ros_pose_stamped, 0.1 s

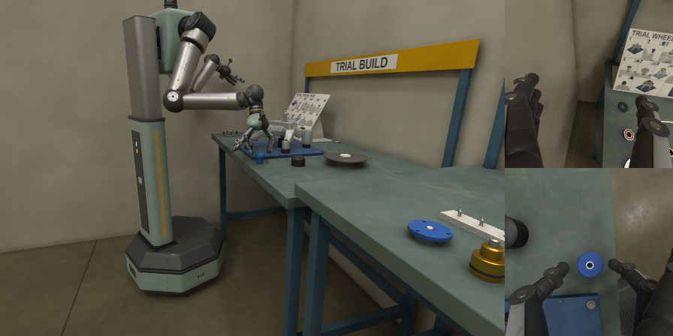R 116 -595 838, -14 -33 -93, -92 38 1, 54, tips 0 -37 145, 23 103 129, 0 35 147, -23 103 129. L 610 190 1118, 81 -26 -53, -30 -95 1, 126, tips 0 76 145, 23 -74 147, 0 -74 147, -23 -74 147. Base. Camera -641 -1437 1088, 62 73 -28, 76 -65 1
right_pose: {position: {x: 0.1164, y: -0.5955, z: 0.8381}, orientation: {x: 0.546, y: -0.817, z: 0.101, w: 0.156}}
right_gripper: {position: 0.0536}
right_thumb: {thumb_x: 0.0000, thumb_y: -0.0368, thumb_z: 0.1447}
right_index: {index_x: 0.0230, index_y: 0.1027, index_z: 0.1291}
right_middle: {middle_x: 0.0000, middle_y: 0.0345, middle_z: 0.1468}
right_ring: {ring_x: -0.0230, ring_y: 0.1027, ring_z: 0.1291}
left_pose: {position: {x: 0.6100, y: 0.1895, z: 1.1176}, orientation: {x: 0.865, y: -0.131, z: 0.479, w: 0.077}}
left_gripper: {position: 0.1261}
left_thumb: {thumb_x: 0.0000, thumb_y: 0.0757, thumb_z: 0.1449}
left_index: {index_x: 0.0230, index_y: -0.0740, index_z: 0.1466}
left_middle: {middle_x: 0.0000, middle_y: -0.0740, middle_z: 0.1466}
left_ring: {ring_x: -0.0230, ring_y: -0.0740, ring_z: 0.1466}
base: {forward: 0.0000, left: 0.0000, turn_left: 0.000}

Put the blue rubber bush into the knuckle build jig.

right_pose: {position: {x: 0.1161, y: -0.5943, z: 0.8302}, orientation: {x: 0.546, y: -0.817, z: 0.101, w: 0.156}}
right_gripper: {position: 0.0535}
right_thumb: {thumb_x: 0.0000, thumb_y: -0.0365, thumb_z: 0.1447}
right_index: {index_x: 0.0230, index_y: 0.1026, index_z: 0.1287}
right_middle: {middle_x: 0.0000, middle_y: 0.0348, middle_z: 0.1469}
right_ring: {ring_x: -0.0230, ring_y: 0.1027, ring_z: 0.1286}
left_pose: {position: {x: 0.6098, y: 0.1896, z: 1.1178}, orientation: {x: 0.864, y: -0.131, z: 0.479, w: 0.077}}
base: {forward: -0.0001, left: 0.0000, turn_left: 0.000}
